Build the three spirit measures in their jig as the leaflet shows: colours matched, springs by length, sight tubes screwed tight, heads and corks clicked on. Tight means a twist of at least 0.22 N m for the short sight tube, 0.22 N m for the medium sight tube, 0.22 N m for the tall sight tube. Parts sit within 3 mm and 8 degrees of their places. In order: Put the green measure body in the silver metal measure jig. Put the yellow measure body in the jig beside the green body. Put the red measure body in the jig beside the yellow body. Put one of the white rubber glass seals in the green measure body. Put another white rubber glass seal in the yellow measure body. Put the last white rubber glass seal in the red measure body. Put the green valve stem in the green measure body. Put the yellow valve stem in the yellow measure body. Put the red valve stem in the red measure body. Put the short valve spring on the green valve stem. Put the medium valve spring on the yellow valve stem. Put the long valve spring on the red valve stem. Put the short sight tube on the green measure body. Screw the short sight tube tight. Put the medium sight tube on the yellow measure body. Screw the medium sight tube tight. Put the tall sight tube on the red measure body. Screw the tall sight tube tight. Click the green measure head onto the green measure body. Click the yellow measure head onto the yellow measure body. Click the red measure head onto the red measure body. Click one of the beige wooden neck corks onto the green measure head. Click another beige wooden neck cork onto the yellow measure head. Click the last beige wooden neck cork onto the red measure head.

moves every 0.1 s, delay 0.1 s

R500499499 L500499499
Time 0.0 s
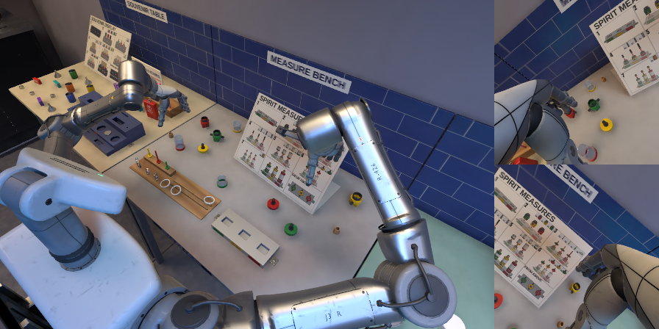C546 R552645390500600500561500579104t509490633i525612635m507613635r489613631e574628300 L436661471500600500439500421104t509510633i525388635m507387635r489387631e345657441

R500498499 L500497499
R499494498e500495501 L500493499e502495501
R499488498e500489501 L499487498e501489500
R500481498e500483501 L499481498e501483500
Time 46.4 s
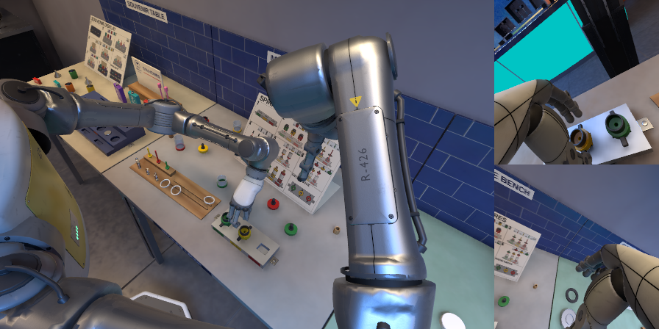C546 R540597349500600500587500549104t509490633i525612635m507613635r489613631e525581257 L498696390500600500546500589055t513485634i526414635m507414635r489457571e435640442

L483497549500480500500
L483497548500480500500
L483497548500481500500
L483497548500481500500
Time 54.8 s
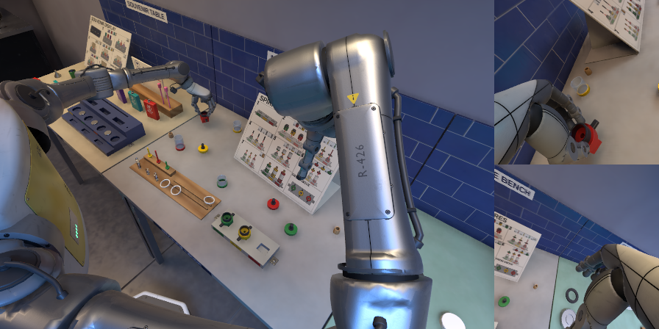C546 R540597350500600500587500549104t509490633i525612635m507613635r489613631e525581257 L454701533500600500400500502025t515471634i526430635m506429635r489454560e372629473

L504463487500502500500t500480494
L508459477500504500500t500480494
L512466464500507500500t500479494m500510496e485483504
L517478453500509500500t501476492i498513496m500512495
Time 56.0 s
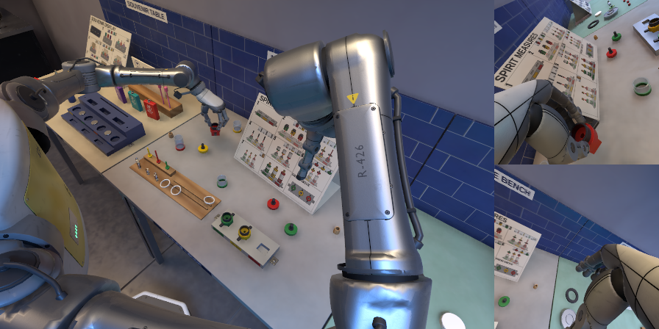C546 R540597349500600500587500549104t509490633i525612635m507613635r489613631e525581257 L472684484500600500406500534024t515470634i526430635m506430635r489454560e363623474

L519499446499510499500t500474491
L520498446499510499500t500474491i497515495
L519498447499510500500t500474491
L520499446500510500500t500474491
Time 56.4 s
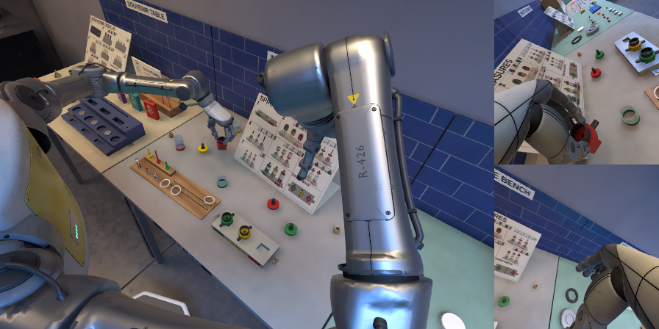C546 R540597349500600500587500549104t509490633i525612635m507613635r489613631e525581257 L480683462500600500411500546024t515470634i526430635m506430635r489454560e370627473

L520499446500510500500t500474491
L519499446499510499500t500474491
L519498447499510499500t500474491
L519498447499510500500t500474491
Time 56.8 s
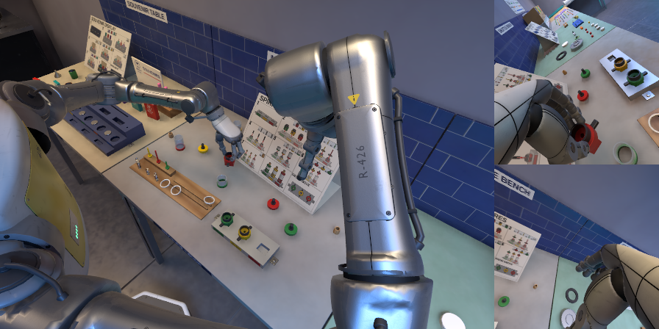C546 R540597349500600500587500549104t509490633i525612635m507613635r489613631e525581257 L488684440501600500419501559024t515471634i525430635m506430635r489454560e381633471

L519499447500510500500t500474491
L520499447500511499500t500474491
L520499447500511499500t499474491
L519499447500510500500t499474491
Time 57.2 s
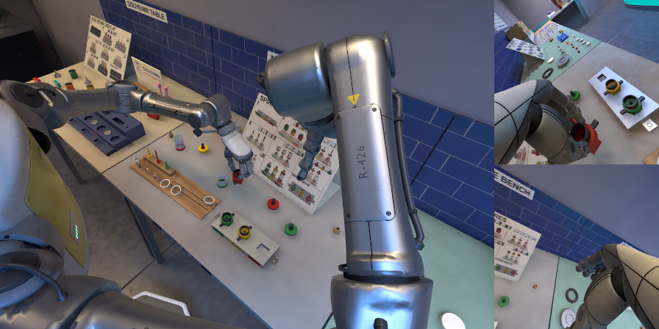C546 R540597349500600500587500549104t509490633i525612635m507613635r489613631e525581257 L496684419500600500429500570024t515471634i525430635m506430635r489454560e395638466

L519499447500510500500t499474491
L519498447499510499500t499474491
L519498448499510499500t499474491
L518499448500510500500t499474491
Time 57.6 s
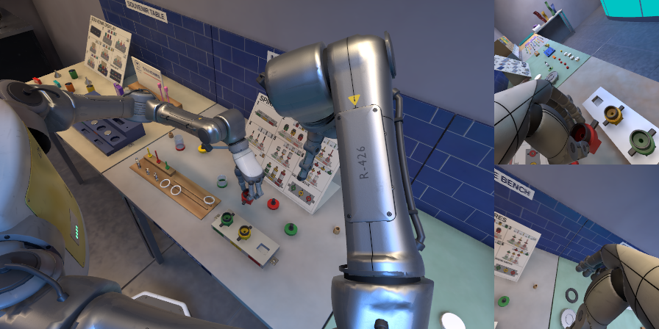C546 R540597349500600500587500549104t509490633i525612635m507613635r489613631e525581257 L505684397500600499440501580024t515471634i525430635m506430635r489454560e411641458

L519499448500510500500t499474491
L518502449500509499500t499474491
L516510455499508499500t499474491
L512518463499507499500t499474491
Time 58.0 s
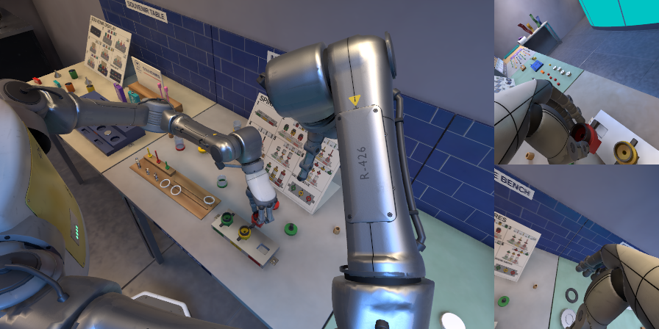C546 R540597349500600500587500549104t509490633i525612635m507613635r489613631e525581257 L512685376500600500451500587024t515471634i525430635m506430635r489454560e427642447

L508526475500505499500t498474491
L504530487t498474491
L500530495t498474491
L499524499499500499500t498474491
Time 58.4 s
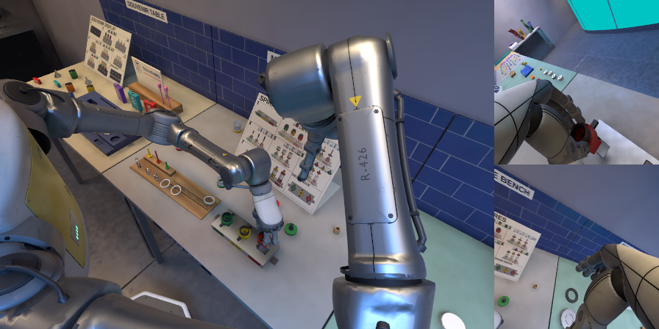C546 R540597349500600500587500549104t509490633i525612635m507613635r489613631e525581257 L516696366500600500457500590024t515471634i525430635m506430635r489454560e433647437

L498514500t498474491
Lt498474491
Lt498474491
Lt498474491
Lt498474491
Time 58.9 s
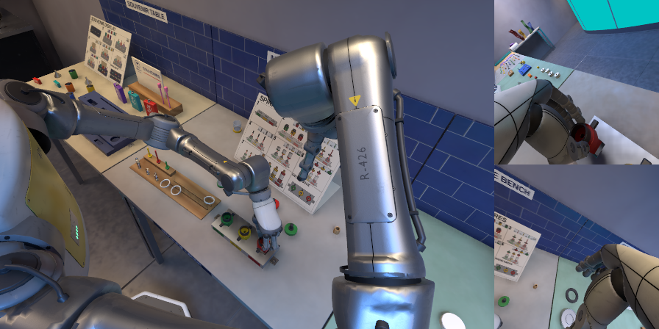C546 R540597349500600500587500549104t509490633i525612635m507613635r489613631e525581257 L516701366501600499457501590024t515471634i525430635m506430635r489454560e432650435

Lt498474491
L498499502t498474491
L498499503t497474491
Lt497474491
Lt497474491
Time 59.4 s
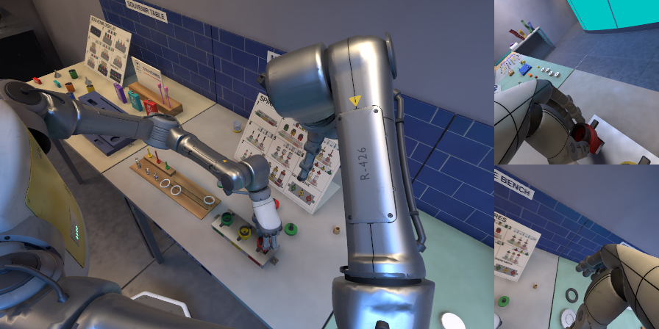C546 R540597349500600500587500549104t509490633i525612635m507613635r489613631e525581257 L516701367501600499457501590024t515471634i525430635m506430635r489454560e432650436

Lt497474491
Lt497474491
L499500500500501500500t497474491
L499503500499502501500t497474491
L499506500499502501500t497475491
L499507500t497475491i498515495
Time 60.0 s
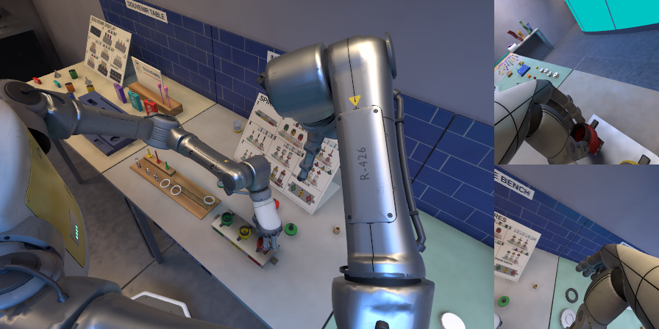C546 R540597349500600500587500549104t509490633i525612635m507613635r489613631e525581257 L516702366500600498458502591024t515471634i525430635m506430635r489454560e432649435

L499506500500501500500t497474491
Lt497474491i498514495
L498500501t496474491
Lt496474491
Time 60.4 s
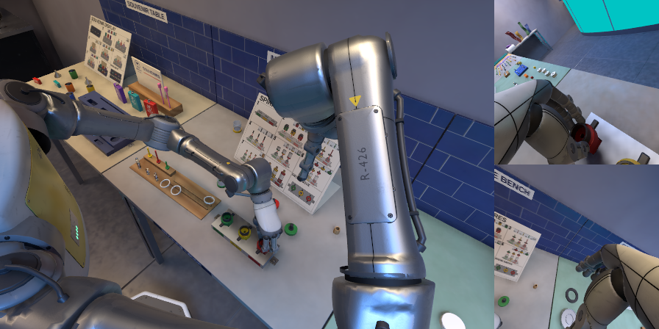C546 R540597349500600500587500549104t509490633i525612635m507613635r489613631e525581257 L516705366499600498459502591024t515471634i526431635m506430635r489454560e432650434

Lt496474491
L499500501t496474491
L499505501t496474491
L498508500t496474491
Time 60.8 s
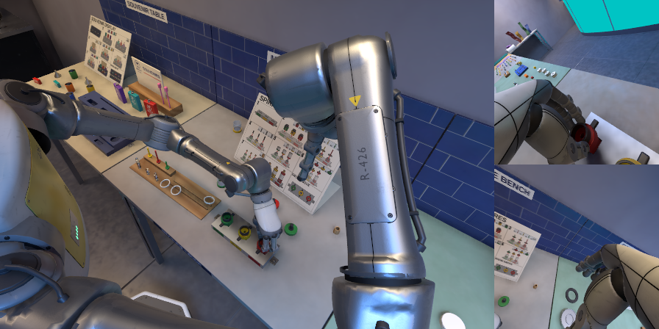C546 R540597349500600500587500549104t509490633i525612635m507613635r489613631e525581257 L516705367499600498459502591024t515471634i526431635m506430635r489454560e432650434

L498506500t496474491
Lt496474491
Lt496474491
Lt496474491
